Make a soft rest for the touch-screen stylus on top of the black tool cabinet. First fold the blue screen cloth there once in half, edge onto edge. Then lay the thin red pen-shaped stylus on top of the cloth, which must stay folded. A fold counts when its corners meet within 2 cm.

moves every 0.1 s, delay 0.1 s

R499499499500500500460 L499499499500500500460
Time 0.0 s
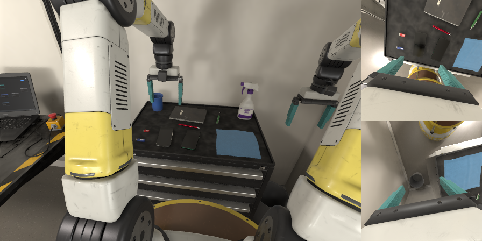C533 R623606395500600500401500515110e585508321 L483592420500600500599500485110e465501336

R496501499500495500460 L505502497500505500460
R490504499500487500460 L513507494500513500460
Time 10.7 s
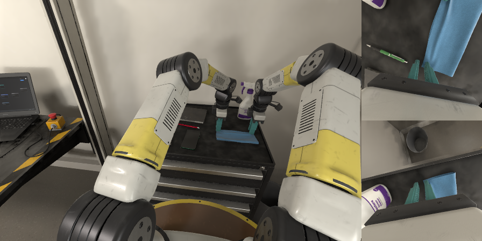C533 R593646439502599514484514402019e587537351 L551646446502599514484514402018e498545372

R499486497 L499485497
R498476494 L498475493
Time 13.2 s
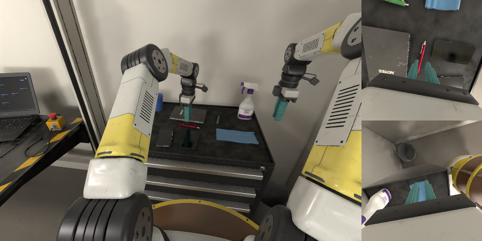C533 R605609414500600500485500401019e589516330 L509636452500600500468500405022e474541375

hold
hold
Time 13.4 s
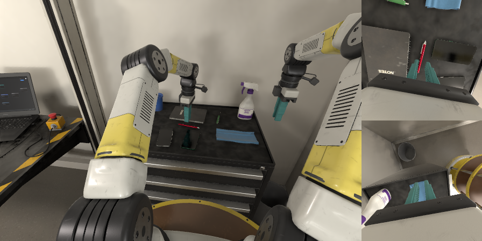C533 R605609414500600500485500401019e589516330 L509636452500600500468500405022e474542375

L500509499
L501518500
L501520500
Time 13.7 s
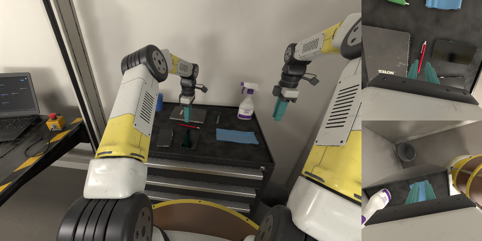C533 R605609414500600500485500401019e589516330 L509639452500600500468500405022e474544376

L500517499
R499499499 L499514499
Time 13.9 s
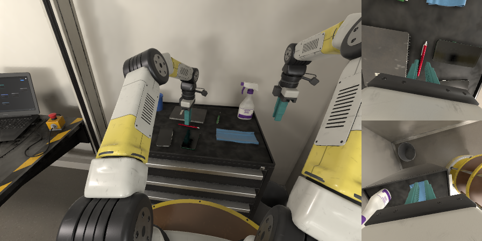C533 R605609414500600500485500401019e589516330 L509643453500600500468500405022e474545377

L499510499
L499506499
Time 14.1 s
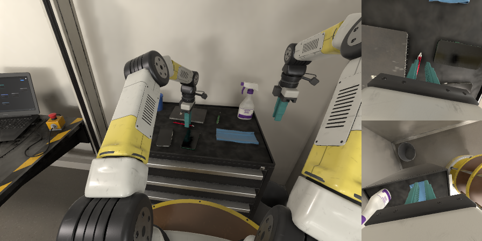C533 R605609414500600500485500401019e589516330 L509645453500600500468500405022e474546377

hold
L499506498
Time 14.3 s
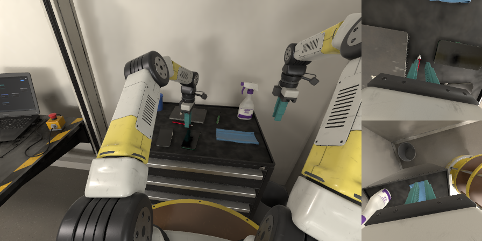C533 R605609414500600500485500401019e589516331 L509646453500600501468500405022e474546377

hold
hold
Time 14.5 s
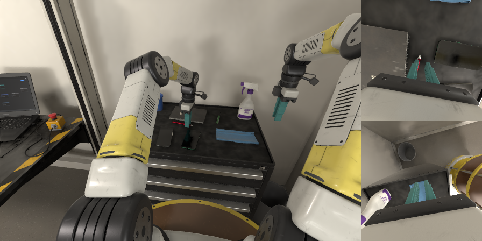C533 R605609414500600500485500401019e589516331 L509646453500600501468501405022e474546377

hold
L498493499
L495481501499501500500
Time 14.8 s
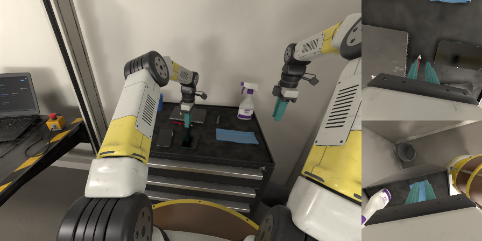C533 R605609414500600500485500401019e589516331 L509645453500600500468500405022e474546377

L488479506
L480486509
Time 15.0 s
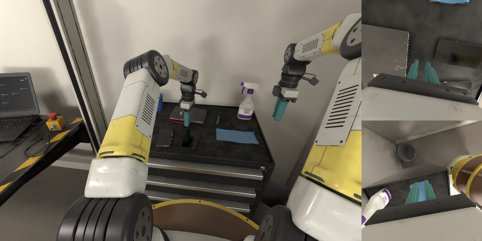C533 R605610414500600500485500401019e589516330 L508641454500600500467500406022e473545376

L480494510
L484498508
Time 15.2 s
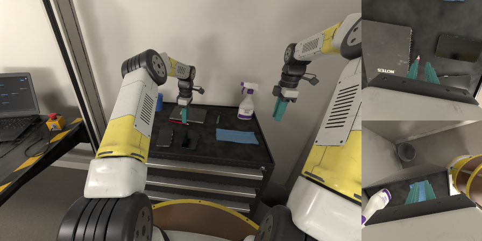C533 R605609414500600500485500401019e589516330 L503639456500600500467500406022e472546377

L492499504
L497499501
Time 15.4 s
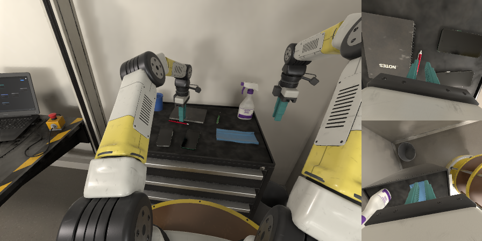C533 R605609414500600500485500401019e589516330 L500639458500600500467500406022e471547378

hold
hold
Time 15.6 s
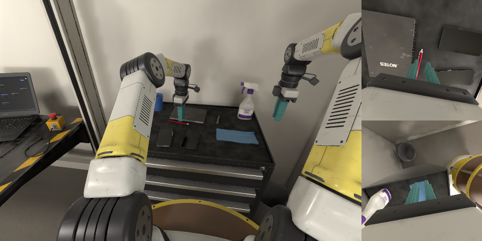C533 R605609414500600500485500401019e589516330 L500639458500600500467500406022e471547378

L491504503500499500496
L484508508
